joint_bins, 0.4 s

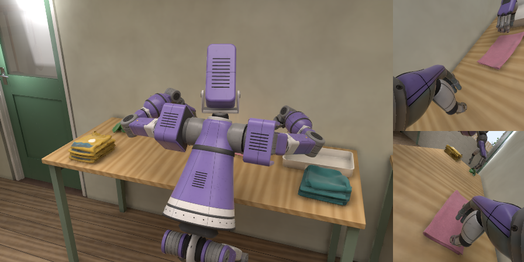R joints 98 36 -60 78 99 -76 -56, 574 -105 74, 4 4 -100, 2 100 4, 41, tips 15 19 124, 21 75 125, 4 75 125, -13 76 122. L joints 77 70 -30 107 79 -74 3, 523 321 150, 0 0 -100, -91 42 0, 34, tips 15 -22 125, 21 -71 125, 4 -71 125, -13 -72 122. Torso joints 353. Base. Camera -1123 -408 879, 85 35 -39, 38 -92 -1

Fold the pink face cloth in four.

120 122 126 116 123 134 121 110 128 128 128 128 128 128 128 128 128 128 128 128 128 128 128 128 128 128 128 91 128 128 128 128 128 128 128 128 128 128 128 128 128 128 128 128
